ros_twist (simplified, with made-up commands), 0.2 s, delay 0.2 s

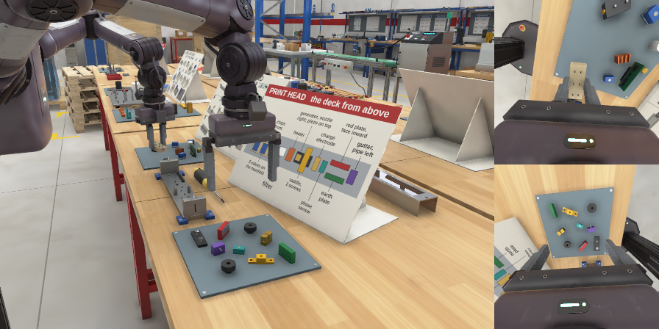R 473 -364 1058, 0 0 -100, -100 0 0, 110. L 410 211 970, 0 0 -100, 96 27 0, 27. Base. Camera 230 -995 1329, 35 87 -34, 93 -37 0

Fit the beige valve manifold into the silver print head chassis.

right_twist: {linear: {x: 0.000, y: -0.002, z: -0.001}, angular: {x: 0.00, y: 0.00, z: 0.00}}
right_gripper: {position: 0.110}
left_twist: {linear: {x: 0.005, y: -0.255, z: 0.035}, angular: {x: 0.03, y: 0.00, z: -0.38}}
left_gripper: {position: 0.000}
cmd_vel: {linear: {x: 0.000, y: 0.000}, angular: {z: 0.00}}
